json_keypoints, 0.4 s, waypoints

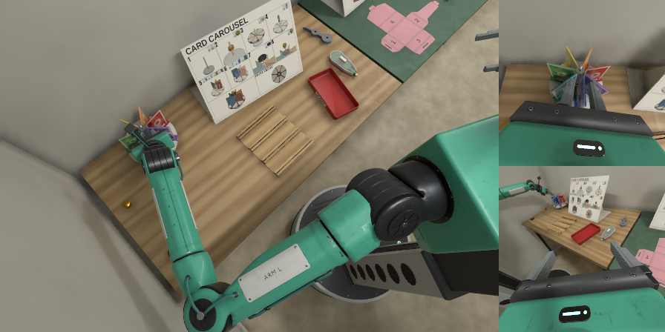R 400 -342 1037, 35 87 -35, 92 -39 -5, 110. L 510 702 929, 75 19 -64, 25 -97 0, 27. Base. Camera 45 525 1767, 31 -10 -95, -32 -95 0
{"right": {"points": [358.8, -446.8, 1079.1, 340.3, -317.3, 1040.4, 460.1, -367.4, 1033.8]}, "left": {"points": [420.7, 679.5, 1005.4, 516.2, 679.4, 928.9, 504.3, 725.2, 928.7]}, "base": [0.0, 0.0, 0.000]}

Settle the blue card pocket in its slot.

{"right": {"points": [358.7, -446.8, 1079.0, 340.2, -317.3, 1040.4, 460.0, -367.4, 1033.9]}, "left": {"points": [425.0, 658.4, 995.7, 519.2, 672.9, 919.0, 500.5, 716.3, 918.8]}}
